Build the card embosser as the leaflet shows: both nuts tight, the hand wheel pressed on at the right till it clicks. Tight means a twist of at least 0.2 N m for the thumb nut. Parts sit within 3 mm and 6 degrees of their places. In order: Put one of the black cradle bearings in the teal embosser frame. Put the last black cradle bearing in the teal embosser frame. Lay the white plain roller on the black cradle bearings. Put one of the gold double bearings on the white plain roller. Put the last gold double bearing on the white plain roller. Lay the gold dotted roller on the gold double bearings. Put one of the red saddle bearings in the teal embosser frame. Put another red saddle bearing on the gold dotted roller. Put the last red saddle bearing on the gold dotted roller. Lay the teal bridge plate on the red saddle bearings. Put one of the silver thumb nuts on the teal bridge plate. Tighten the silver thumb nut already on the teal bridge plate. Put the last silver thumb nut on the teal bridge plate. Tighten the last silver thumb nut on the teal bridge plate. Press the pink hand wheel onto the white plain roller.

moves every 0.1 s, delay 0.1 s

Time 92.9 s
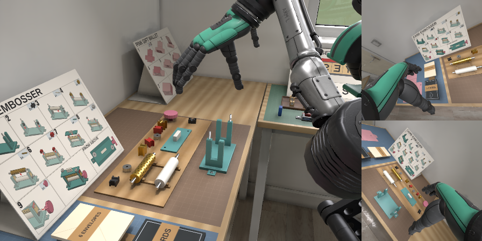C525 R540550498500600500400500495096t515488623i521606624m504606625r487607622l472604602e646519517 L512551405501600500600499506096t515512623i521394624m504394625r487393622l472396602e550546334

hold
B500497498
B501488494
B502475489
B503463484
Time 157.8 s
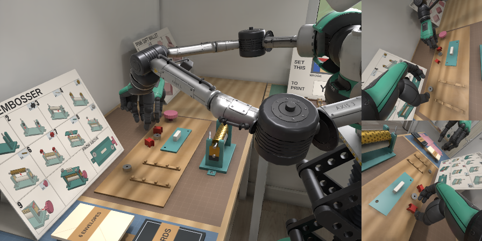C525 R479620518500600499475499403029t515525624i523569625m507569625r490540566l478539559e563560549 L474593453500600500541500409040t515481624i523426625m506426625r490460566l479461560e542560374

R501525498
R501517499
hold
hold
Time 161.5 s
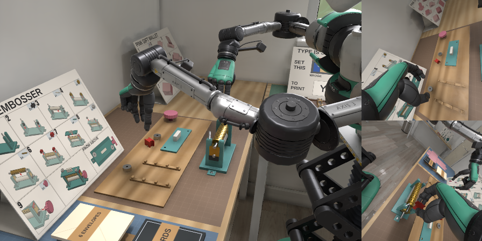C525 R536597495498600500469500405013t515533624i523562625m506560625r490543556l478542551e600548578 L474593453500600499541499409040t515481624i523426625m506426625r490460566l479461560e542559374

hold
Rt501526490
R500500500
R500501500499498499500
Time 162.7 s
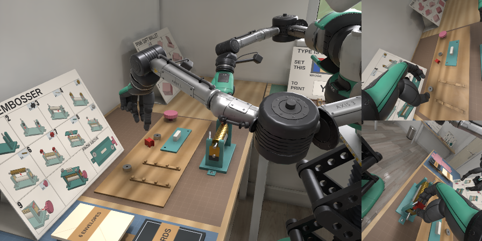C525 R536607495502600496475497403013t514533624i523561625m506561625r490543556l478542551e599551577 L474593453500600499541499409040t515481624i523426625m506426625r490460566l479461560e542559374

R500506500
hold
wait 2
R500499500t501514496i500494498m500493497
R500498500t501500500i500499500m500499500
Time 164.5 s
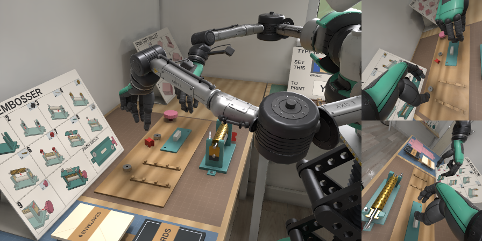C525 R502601494502600497445498416030t515524624i524569625m506569626r490541564l478540557e578549566 L474593453500600499541499409040t515481624i523426625m506426625r490460566l479461560e542559374

R443524499502516502500r500500502l500500502
R445525500501516502500r500499501
R453527500501514501500
R464528499501511501500l501500501e480509474
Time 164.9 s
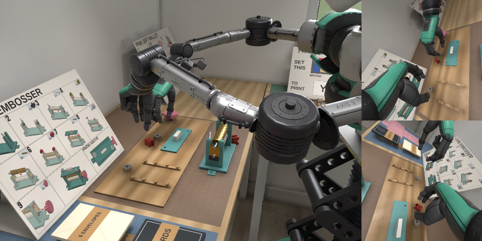C525 R482609494501600498430499428030t515524624i524569625m506569626r490541566l478539559e568552557 L473593453500600499541499409040t515481624i523426625m506426625r490460566l479461560e542559374

R480520499
hold
hold
R501500501500501501500
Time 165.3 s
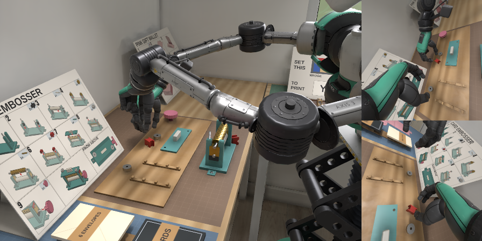C525 R472617494501600499424500435030t515524624i524569625m506569626r490540566l479539560e563554550 L473593453500600499541499409040t515481624i523426625m506426625r490460566l479461560e542559374

hold
hold
hold
R501513500501500500500
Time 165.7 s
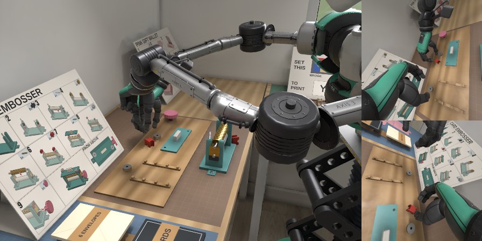C525 R472617494500600499423499436030t515524624i524569625m506569626r490540566l479539560e563554550 L474593453500600499541499409040t515481624i523426625m506426625r490460566l479461560e542559374

R501525500502500501500
R501531500
R499524500
R500514500
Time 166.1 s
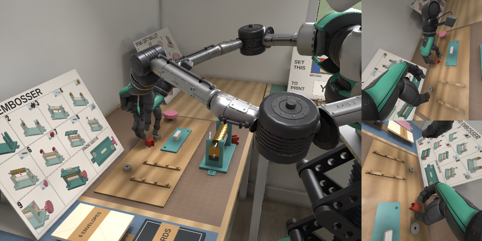C525 R473626494499600501423500436030t515524624i524569625m506569626r490540566l479539560e562559549 L474593453500600499541499409040t515481624i523426625m506426625r490460566l479461560e542559374

hold
hold
R501501500499500500500
R501502500499500499500
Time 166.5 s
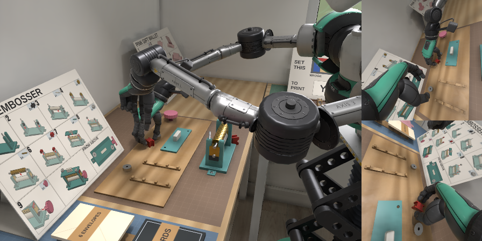C525 R472629494499600500423500436030t515524624i524569625m506569626r490540566l479539560e562560549 L474593453500600499541499409040t515481624i523426625m506426625r490460566l479461560e542559374

hold
hold
hold
Rt500506500i500496500m500494500
hold
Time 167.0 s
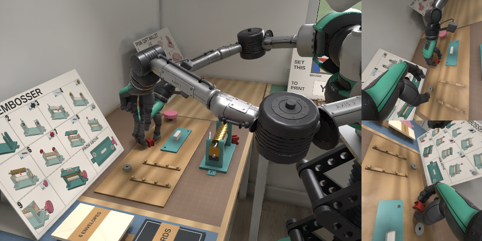C525 R473629494500600500423500436030t515524624i524569625m506569626r490540566l479539560e562560549 L474593453500600499541499409040t515481624i523426625m506426625r490460566l479461560e542559374

Ri500496500
Rt500505500i500496500m500494500
Rt500504500i500496500m500494500
Rt500505500i500496500m500494500
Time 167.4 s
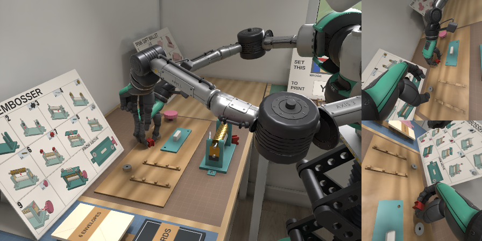C525 R473629494500600500423500436019t515530625i524565625m506563626r490540566l479539560e562560549 L474593453500600499541499409040t515481624i523426625m506426625r490460566l479461560e542559374

Rt500500499i500495500m500500499
Rt500503499i500499500m500497499
Rt501514496i499496499m499492497r500501499l500500499
Rt502525492i498492497m499487495r500500497l500500497
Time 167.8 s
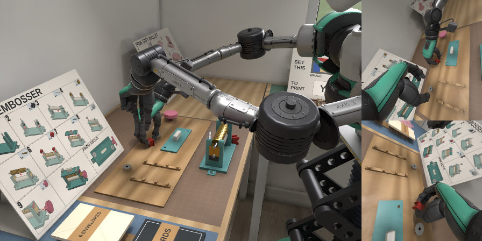C525 R473629494500600500423500436017t515529625i524561626m507561626r490540566l479539560e562560549 L474593453500600499541499409040t515481624i523426625m506426625r490460566l479461560e542559374

R500498499t503531488i498487495m499485493
R500496499m499485492r500500497
R500489499m499484492r500500497l501500498
R500479500r500500497l501501498
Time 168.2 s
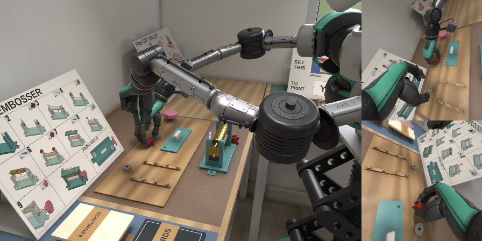C525 R473629494500600500423500436013t516532624i524561625m506560626r490540563l479539557e562560548 L474593453500600499541499409040t515481624i523426625m506426625r490460566l479461560e542559374

R503468499r500500497l501501498e503483507
R509461496500498500500r500500497l500500498e505479510
R519460490500494500500e507480512
R530466481500491500500r500501497l500500498e509484513
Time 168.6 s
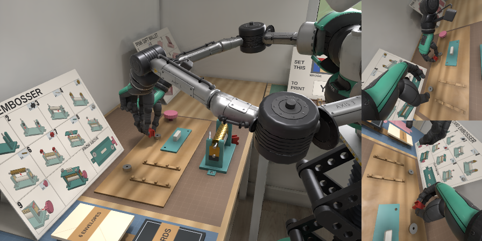C525 R475616493500600500424499435013t516532625i524561625m506560626r490540559l479540554e564552552 L473593453500600499541499409040t515481624i523426625m506426625r490460566l479461560e542559374

R538472475500488500500e510487513
R543477473500487499500e510489512
R544478473500486499500t502529488i497487495r499501499l500501499e509491510
R544478473500487499500e508491508
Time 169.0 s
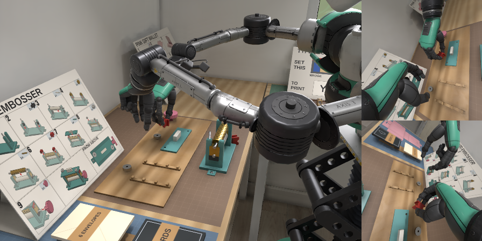C525 R488606485499600500434499425013t516532625i524561625m506560626r491541557l479540552e567548557 L474593453500600499541499409040t515481624i523426625m506426625r490460566l479461560e542559374

R544480472500486499500e506493506
R544483472499486499500r500502499l500501499e504494504
R544489472499486499500e503496503
R545495473500486499500e501498501
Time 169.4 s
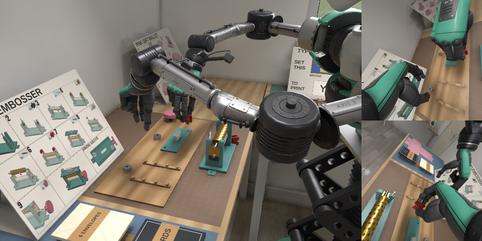C525 R505598474499600500449499414013t515532624i523561625m506559626r490542556l478541552e570545559 L474593453500600499541499409040t515481624i523426625m506426625r490460566l479461560e542559374

R542501474500486499500e499500499
R535505478500488499500
R524505485500492500500
R512504493
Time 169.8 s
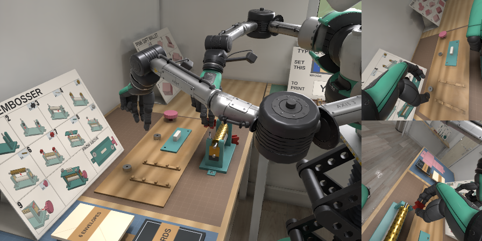C525 R523598463500600500467500406013t515532624i523561625m506559626r490543556l478542551e570545559 L474593453500600499541500409040t515481624i523426625m506426625r490460566l479461560e542559374

hold
R500500500499500499500
hold
hold
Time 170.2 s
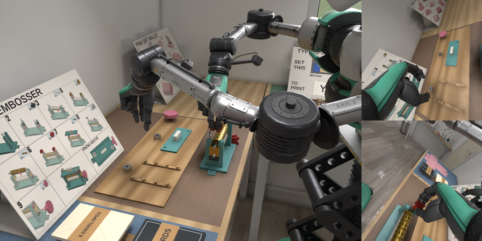C525 R524598462500600500469500405013t515532624i523561625m506559626r490543556l478542551e570545559 L474593453500600499541499409040t515481624i523426625m506426625r490460566l479461560e542559374

R501499500499495501500
R501501500499491501500
R501510501499492501500t501529489
R500519500
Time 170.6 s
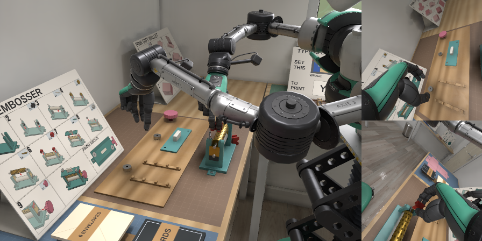C525 R525598462500600498474498403013t515532624i523561625m506559626r490543556l478542551e570546559 L474593453500600499541499409040t515481624i523426625m506426625r490460566l479461560e542559374

R500521500
R500517500
R500514500
R500512500
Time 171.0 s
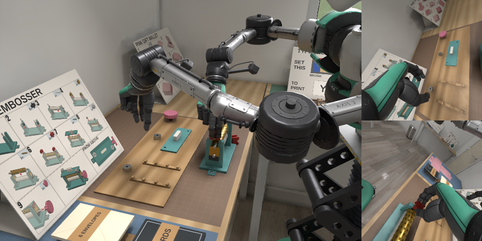C525 R525606462499600498478498403013t515532625i523561625m506560626r490543556l478542551e570551559 L474593453500600499541499409040t515481624i523426625m506426625r490460566l479461560e542559374

R500507499
hold
hold
Rt501522492i499490497m500489495
R500499500t500508498i500497499m500496499e500496500
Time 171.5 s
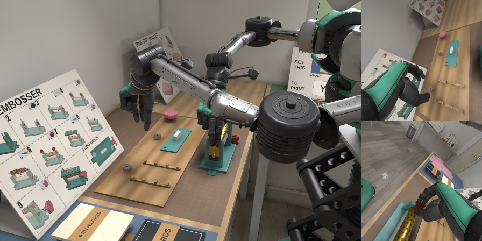C525 R524609462499600498477498403013t515532625i523561625m506559626r490543556l478542551e570551559 L474593453500600499541499409040t515481624i523426625m506426625r490460566l479461560e542559374

R500498500t500499500i500501500m500501500
R500497500t500499500i500501500
Rt500499500i500502500m500502500
Rt500498500i500502500m500502500
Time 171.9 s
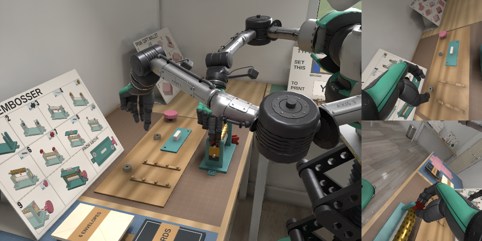C525 R524608462499600498477498403017t515530625i523562625m506561626r490543556l478542551e570550559 L474593453500600499541499409040t515481624i523426625m506426625r490460566l479461560e542559374

Rt500495499i500506499m500507499r500499501l500499501
Rt500494499i500507500m500507499r500499502l500500503
Rt500496499i500505500m500505499r500498506l500499504
Rt500499500i501501501r500499504l501497504
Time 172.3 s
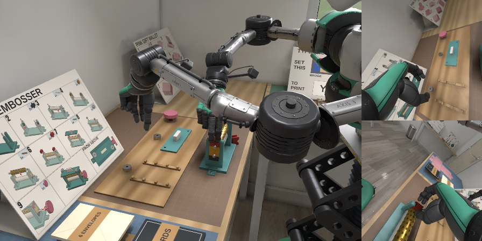C525 R524608462499600498477498403028t515525624i523569625m506568625r490542557l478542553e570550559 L474593453500600499541499409040t515481624i523426625m506426625r490460566l479461560e542559374

R500491500t500498500i501501500m500503500r500499507l501498505
R500475500l500500503
R502466503500507500500r500499504l500500503
R507472510500520500500i500501500r500500502
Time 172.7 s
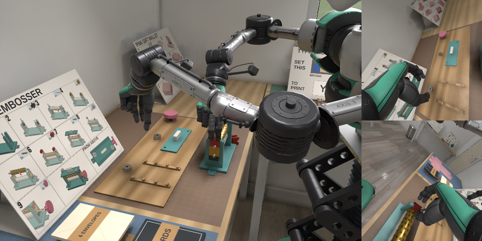C525 R524604462499600498477498403032t515523624i524570625m506570625r490541564l479539558e570549559 L473593453500600499541499409040t515481624i523426625m506426625r490460566l479461560e542559374

R510484516500531500500
R511494520500536499500e521486517
R511499520500538499500e518491514
R511500520500539499500e515493511
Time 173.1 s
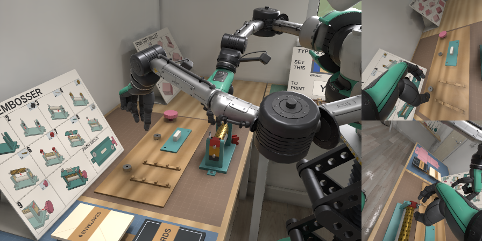C525 R527597467499600498444498417033t515523624i524570625m506571625r490541566l478539559e577543565 L474593453500600499541500409040t515481624i523426625m506426625r490460566l479461560e542559374

R511499520500539499500
R512500520500539499500
R512501519500539499500
R511501519500539499500
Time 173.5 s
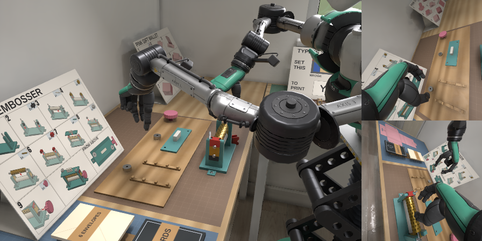C525 R532597476499600498407498464033t515523624i524570625m506571625r490541566l478539559e582542568 L474593453500600499541499409040t515481624i523426625m506426625r490460566l479461560e542559374

R511501519500538499500e490496492
R511502520500538499500e488494490
R511502520501539499500
R511501520501539499500
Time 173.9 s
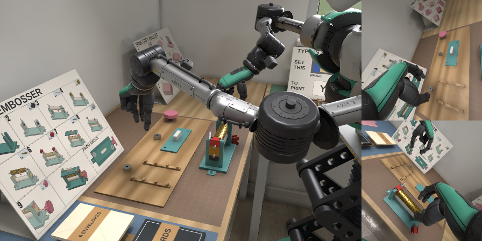C525 R536597484498600497401499516033t515523624i524570625m506571625r490541566l478539559e578540566 L474593453500600499541499409040t515481624i523426625m506426625r490460566l479461560e542559374

R512501520501539499500
R511502520500538499500e486493486
R511503519500538499500e487483484
R511503520500538499500e491476485
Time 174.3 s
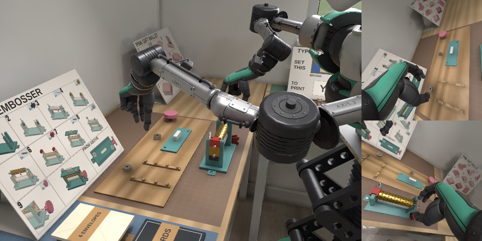C525 R541598492497600497423499564033t515523624i524570625m506571625r490541566l478539559e573538561 L474593453500600499541499409040t515481624i523426625m506426625r490460566l479461560e542559374

R511509519501537499500e491475484
R511519517500534499500e492477484
R508530513500526498500e490490484
R504536508500514499500e490503490
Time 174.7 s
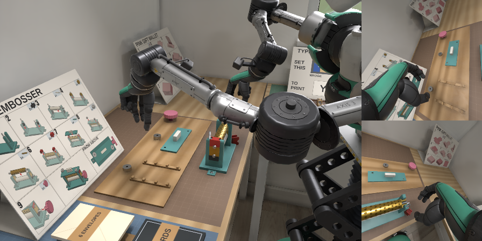C525 R545603500495600498462500593033t515523624i524571625m506571625r490541566l478539559e570530555 L474593453500600499541499409040t515481624i523426625m506426625r490460566l479461560e542559374

R502532503501505499500
R501517501
hold
R501500500
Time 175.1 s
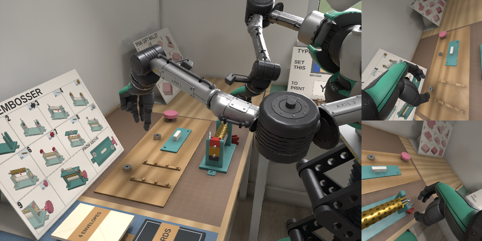C525 R545613501496600499470499595033t515523624i524571625m506571625r490541566l478539559e567533553 L473593453500600499541499409040t515481624i523426625m506426625r490460566l479461560e542559374

hold
hold
Rt500497501i499505501m500496498
Rt500486502i497517502m499483487
Rt500474501i494527501m499474469
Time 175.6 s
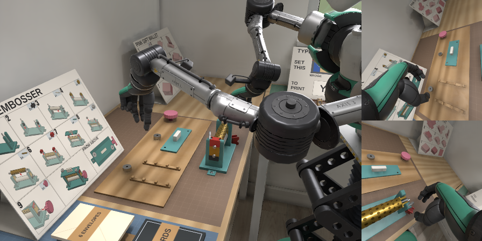C525 R546613501496600499470499595035t514521625i523573626m506569624r490541566l478539559e567533553 L474593453500600499541499409040t515481624i523426625m506426625r490460566l479461560e542559374

Rt501470498i494527498m500477459
Rt501478497i494519496m501489467
Rm501498479
Rm501500491
